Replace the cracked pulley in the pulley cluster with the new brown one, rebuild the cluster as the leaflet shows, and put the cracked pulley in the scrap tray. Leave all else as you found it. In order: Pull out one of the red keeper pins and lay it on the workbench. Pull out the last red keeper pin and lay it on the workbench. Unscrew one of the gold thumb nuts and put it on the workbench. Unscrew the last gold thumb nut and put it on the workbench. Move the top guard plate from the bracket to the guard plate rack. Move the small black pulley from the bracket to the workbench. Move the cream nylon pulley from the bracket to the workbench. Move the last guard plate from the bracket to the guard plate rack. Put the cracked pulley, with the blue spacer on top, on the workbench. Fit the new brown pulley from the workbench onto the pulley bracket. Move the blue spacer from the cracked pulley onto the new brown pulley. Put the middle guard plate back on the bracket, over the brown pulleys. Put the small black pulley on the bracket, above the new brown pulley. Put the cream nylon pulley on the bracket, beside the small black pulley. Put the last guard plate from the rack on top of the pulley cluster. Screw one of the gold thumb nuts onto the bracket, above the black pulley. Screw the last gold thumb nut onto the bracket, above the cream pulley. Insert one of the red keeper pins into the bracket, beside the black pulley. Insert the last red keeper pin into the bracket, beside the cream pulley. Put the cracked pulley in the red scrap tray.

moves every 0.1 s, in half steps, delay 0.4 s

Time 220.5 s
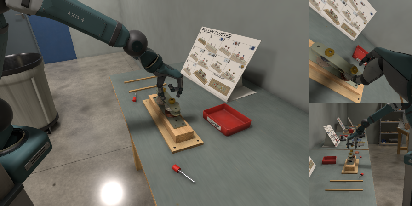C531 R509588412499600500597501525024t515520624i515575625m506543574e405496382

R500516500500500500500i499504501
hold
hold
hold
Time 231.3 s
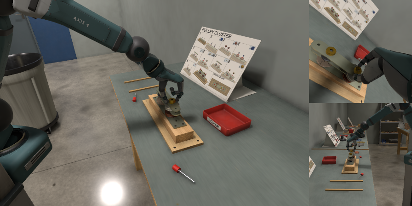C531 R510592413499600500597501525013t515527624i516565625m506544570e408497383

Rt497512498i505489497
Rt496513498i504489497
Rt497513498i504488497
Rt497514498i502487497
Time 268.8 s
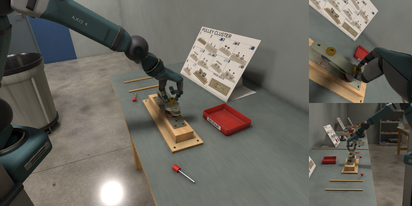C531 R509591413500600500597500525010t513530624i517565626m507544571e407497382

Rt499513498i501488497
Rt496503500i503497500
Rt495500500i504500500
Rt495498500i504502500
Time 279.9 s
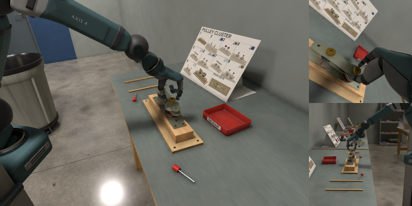C531 R509591413500600500597500525018t515524624i515569626m507545568e407497382

Rt497509498i503490497
Rt497510498i504489497
Rt496511498i505489497
Rt496512498i505488497
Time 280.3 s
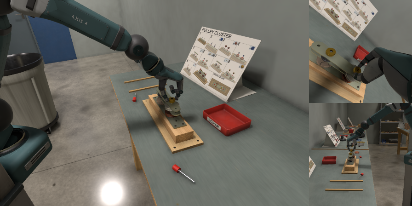C531 R509591413500600500597500525011t515529624i515565626m507545569e407497382

Rt496512498i504488497m500500501
Rt497513498i502487497
hold
Rt496503500i502497500
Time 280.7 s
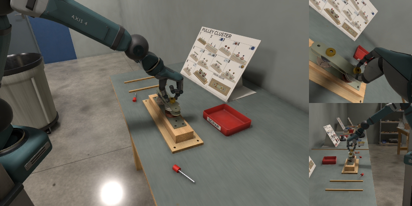C531 R509591413500600500597500525009t510530624i521564626m507545570e407497382

Rt496500500i504500500
Rt495499500i505501500
Rt498497500i502503500
Rt504494500i495506500
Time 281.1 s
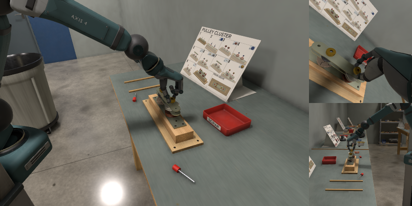C531 R509591413500600500597500525004t503533624i527560626m507545571e407496382

Rt512492500i489508500
Rt515493500i486506500
Rt511497499i489502499
Rt506504499i494495499
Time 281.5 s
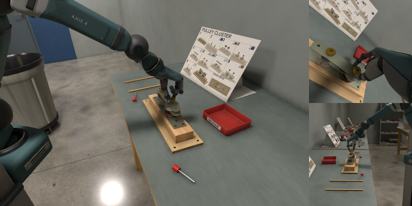C531 R509591413500600500597500525007t499532624i531562626m507545571e407497382

Rt503510498i499490498
Rt502512498i501488498
Rt499509499i502489498
Rt498509499
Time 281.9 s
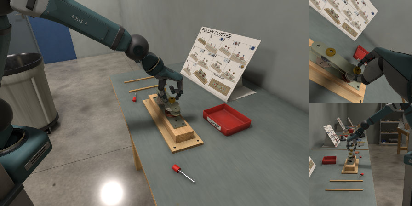C531 R509591413500600500597500525016t514525624i516568625m507545571e407497382

Rt497509498i504489497
Rt496510498i504489497
Rt496511498i505488497
Rt496512498i504488497
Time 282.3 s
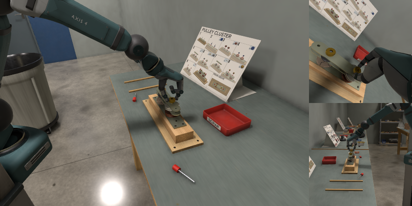C531 R509591413500600500597500525011t514529624i516565626m507545571e407497382

Rt497513498i503487497
Rt499513498i502487497
hold
Rt497501500i503499500
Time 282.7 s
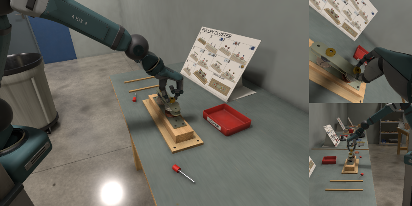C531 R509591413500600500597500525009t508530624i522563626m507545571e407497382

Rt495498500i504502500
Rt496497500i503503500
Rt501494500i498505500
Rt509492500i491507500
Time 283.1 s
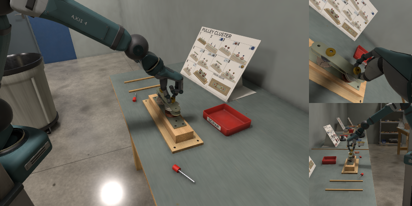C531 R509591413500600500597500525002t502535624i528559626m507545571e407496382

Rt514492500i486507500
Rt514496500i488504500
Rt509501499i493498499
Rt504508499i498492499
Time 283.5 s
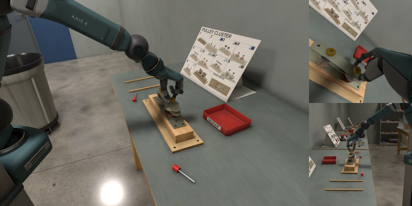C531 R509591413500600500597500525008t500530624i530563626m507545571e407497382

Rt501511498i500488498
Rt499510499i501489498
Rt498509498
Rt497509498i503489497
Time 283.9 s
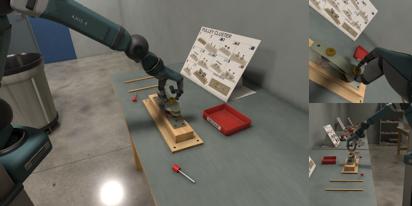C531 R509591413500600500597500525014t515526623i516567625m507545571e407497382

Rt496510498i504489497
Rt496511498i505488497
Rt496512498i505488497
Rt497513498i504487497
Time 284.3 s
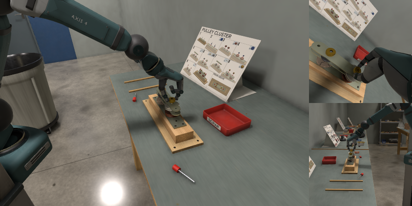C531 R509591413500600500597500525011t514529624i516565626m507545571e407497382

Rt498513498i502487497
Ri500488497
Rt496502500i502497500
Rt495499500i504500500
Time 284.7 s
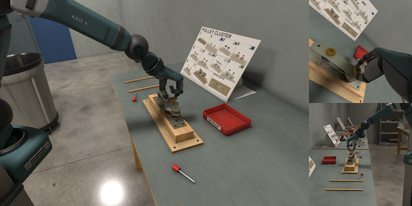C531 R509591413500600500597500525008t507531624i523563626m507545571e407497382

Rt495498500i504502500
Rt500496500i501504499
Rt506493500i494507500
Rt513492500i488508500
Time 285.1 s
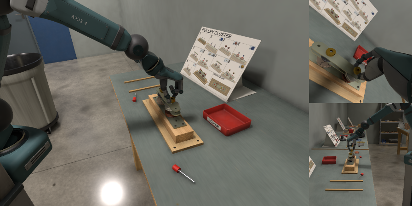C531 R509591413500600500597500525003t501534624i528560626m507545571e407496382

Rt514493500i486506500
Rt510498500i490500500
Rt506505499i496494499
Rt503511498i500489498
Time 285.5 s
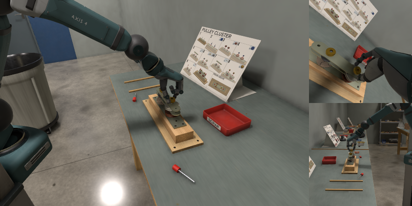C531 R509591413500600500597500525011t502529624i527565626m507545571e407497382

Rt501512498i501488498
Rt498510498
Ri502489497
Rt497510498i504489497
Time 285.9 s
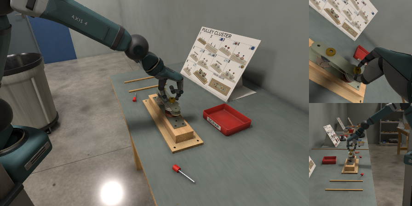C531 R509591413500600500597500525013t515527624i516566626m507545571e407497382

Rt496511498i505489497
Rt495512498i505488497
Rt496513498i504487497
Rt497513498i503487497
Rt499513498i501487497
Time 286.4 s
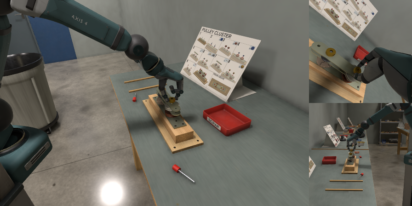C531 R509591413500600500597500525011t513529624i517564626m507545571e407497382

hold
Rt496500500i503499500
Rt495497500i504502499
Rt497496500i503503499
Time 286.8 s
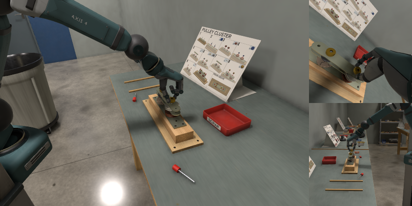C531 R509591413500600500597500525006t505532624i525561626m507545571e407496382

Rt503494500i497506500
Rt510492500i490508500
Rt515493500i486507500
Rt513496500i489503500
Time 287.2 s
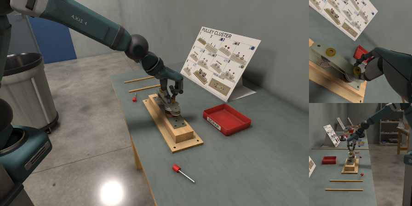C531 R509591413500600500597500525004t500534624i530560626m507545571e407496382

Rt508503499i494497499
Rt503509499i498490499
Rt501512498i500488498
Rt498510498i501489498
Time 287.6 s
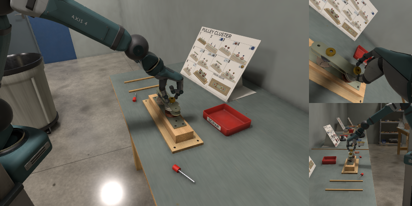C531 R509591413500600500597500525016t510525624i519568625m507545571e407497382

Ri503489498
Rt497510498
Rt497510498i505489497
Rt496511498i505488497
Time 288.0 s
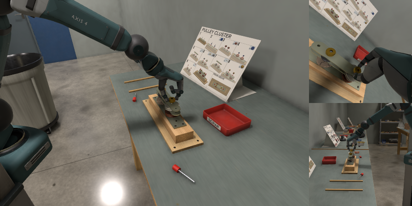C531 R509591413500600500597500525011t515529624i515565625m507545571e407497382

Rt496512498i505488497
Rt497513498i503487497
Rt498513498
Rt500513499i500488497
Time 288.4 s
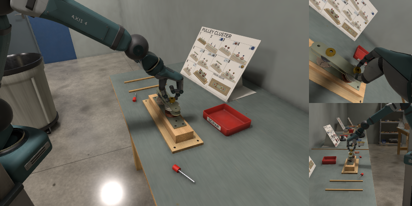C531 R509591413500600500597500525010t511529624i520564626m507545571e407496382

Rt496502500i502498500
Rt495499500i504501500
Rt496497500i503502500
Rt500495500i499505500
